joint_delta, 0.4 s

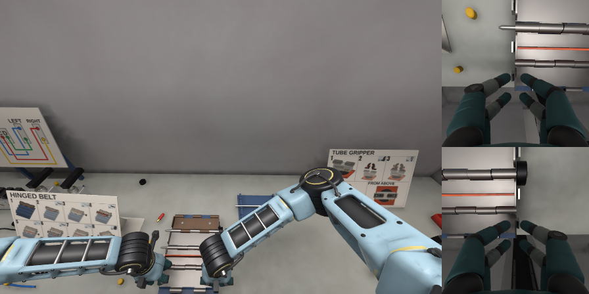R joints 67 19 -115 115 -125 72 27, 250 -20 106, -1 1 -100, -18 -98 0, 14, tips 19 -15 131, 19 15 131, -19 14 131, -19 -15 131. L joints 75 51 -122 125 -125 62 -14, 286 174 108, -3 0 -100, -17 -99 1, 14, tips 19 15 131, 19 -15 131, -19 -15 131, -19 15 131. Torso joints 912. Base. Camera 137 -13 770, 74 -12 -66, -16 -99 0

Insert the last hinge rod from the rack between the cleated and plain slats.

R511539511515510499516501t500499500i500500500m500500500r500501499 L500499500500500500500501t500500500i500500500m500500500r500500500 B500500500
